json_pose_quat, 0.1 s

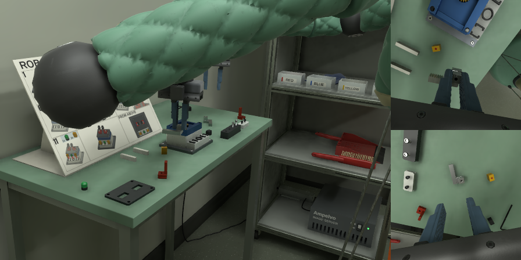R 801 12 931, 0 0 -100, 62 78 0, 34. L 583 306 898, 0 1 -100, -78 -63 0, 13. Base. Camera -242 906 1224, 74 -59 -32, -61 -79 4
{"right": {"position": [0.801, 0.012, 0.931], "rotation": [0.000, -0.329, -0.944, -0.002], "gripper": 0.034}, "left": {"position": [0.583, 0.306, 0.898], "rotation": [0.002, -0.903, 0.429, 0.001], "gripper": 0.013}, "base": [0.000, 0.000, 0.000]}

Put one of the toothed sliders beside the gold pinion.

{"left": {"position": [0.596, 0.297, 0.904], "rotation": [0.002, -0.804, 0.595, 0.000], "gripper": 0.000}}
